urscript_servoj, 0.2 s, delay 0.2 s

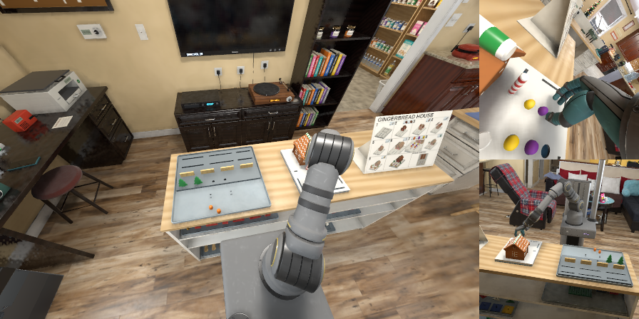R joints 29 41 -10 93 -45 43 102, 397 -367 906, -3 0 -100, -26 -97 0, 26, tips 13 20 104, 20 58 105, 5 59 105. Torso joints 586. Base. Camera 16 145 1555, 64 -11 -76, -17 -98 0
servoj([0.5035, 0.7164, -0.1663, 1.6242, -0.7862, 0.7503, 1.7823])
rq_move(173)
set_thumb([0.013, 0.020, 0.104])
set_index([0.020, 0.058, 0.105])
set_middle([0.005, 0.059, 0.105])
set_torso([0.586])
set_base([0.000, 0.000, 0.0000])

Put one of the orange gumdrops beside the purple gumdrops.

servoj([0.4814, 0.6824, -0.1677, 1.6602, -0.7877, 0.7619, 1.7980])
rq_move(157)
set_thumb([0.013, 0.017, 0.104])
set_index([0.020, 0.062, 0.105])
set_middle([0.005, 0.062, 0.105])
set_base([0.000, 0.000, -0.0001])
